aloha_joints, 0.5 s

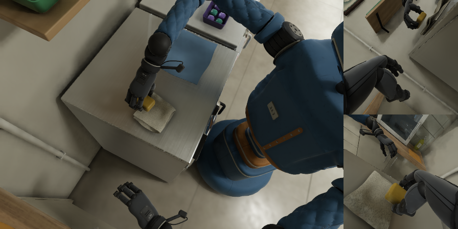R joints 123 53 -114 99 97 -42 7, 619 -234 922, 4 3 -100, 79 61 5, 45, tips 17 14 124, 26 75 124, 6 75 124, -15 74 121. L joints 71 18 -52 51 118 -38 -86, 759 60 834, 47 -46 -75, -22 77 -60, 52, tips 17 -12 124, 27 -81 124, 6 -81 124, -16 -81 121. Torso joints 238. Camera 694 107 1618, -21 -34 -92, -94 32 9
[1.238, 0.319, -0.913, 0.888, 2.056, -0.668, -1.508, 0.54, 0.017, -0.012, 0.124, 0.027, -0.081, 0.124, 0.006, -0.081, 0.124, -0.016, -0.081, 0.121, 2.142, 0.928, -1.991, 1.723, 1.699, -0.733, 0.120, 0.47, 0.017, 0.014, 0.124, 0.026, 0.075, 0.124, 0.006, 0.075, 0.124, -0.015, 0.074, 0.121, 0.238]

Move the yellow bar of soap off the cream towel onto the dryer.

[1.238, 0.321, -0.914, 0.892, 2.055, -0.667, -1.504, 0.54, 0.017, -0.012, 0.124, 0.027, -0.081, 0.124, 0.006, -0.082, 0.124, -0.016, -0.082, 0.121, 2.021, 0.900, -1.907, 1.370, 1.948, -0.794, -0.303, 0.31, 0.018, 0.034, 0.120, 0.025, 0.064, 0.123, 0.006, 0.069, 0.123, -0.015, 0.071, 0.121, 0.238]
